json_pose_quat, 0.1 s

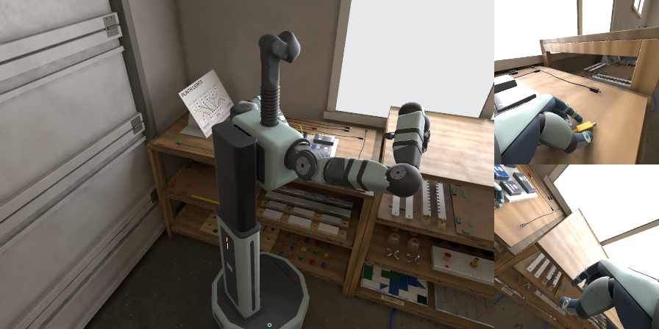R 430 -367 323, 6 -16 -99, 93 36 0, 14, tips 13 21 104, 13 58 105, 6 37 62, -9 34 55. L 448 14 23, 8 -72 -69, -99 -11 0, 11, tips 14 -23 104, 13 -56 105, 5 -37 63, -9 -34 56. Base. Camera -592 -821 996, 45 68 -58, 82 -57 -3
{"right": {"position": [0.430, -0.367, 0.323], "rotation": [0.070, 0.565, 0.820, -0.050], "gripper": 0.014, "thumb": [0.013, 0.021, 0.104], "index": [0.013, 0.058, 0.105], "middle": [0.006, 0.037, 0.062], "ring": [-0.009, 0.034, 0.055]}, "left": {"position": [0.448, 0.014, 0.023], "rotation": [0.261, 0.683, -0.615, 0.294], "gripper": 0.011, "thumb": [0.014, -0.023, 0.104], "index": [0.013, -0.056, 0.105], "middle": [0.005, -0.037, 0.063], "ring": [-0.009, -0.034, 0.056]}, "base": [0.000, 0.000, 0.000]}

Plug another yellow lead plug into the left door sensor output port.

{"right": {"index": [0.012, 0.058, 0.105], "middle": [0.005, 0.037, 0.061]}, "left": {"position": [0.445, 0.014, 0.019], "rotation": [0.261, 0.684, -0.616, 0.292], "gripper": 0.005, "thumb": [0.013, -0.027, 0.104], "index": [0.013, -0.052, 0.105], "middle": [0.004, -0.037, 0.062]}, "base": [0.000, 0.000, -0.001]}
